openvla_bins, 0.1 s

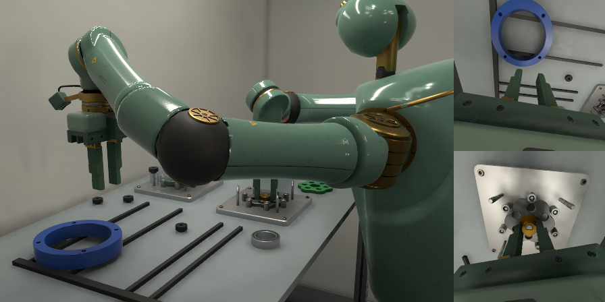R 86 97 1052, 0 97 24, 98 4 -17, 24. L -206 49 801, 0 97 23, 53 -20 82, 27. Base. Camera 1195, 0 -97 -24

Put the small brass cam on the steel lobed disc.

128 127 128 128 128 128 94 128 128 128 128 128 128 62 128 128 128
